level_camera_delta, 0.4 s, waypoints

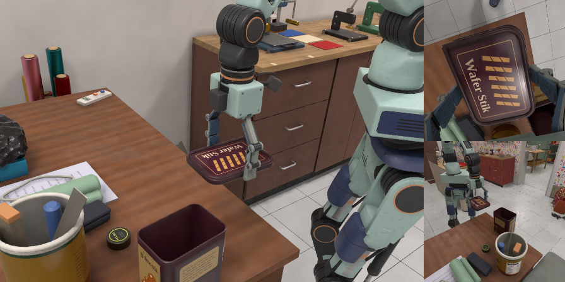R 61 443 705, 0 100 0, 55 0 -84, 120. Camera 1409, 3 49 87, 100 -5 0

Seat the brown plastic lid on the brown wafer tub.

R456470409500490500491
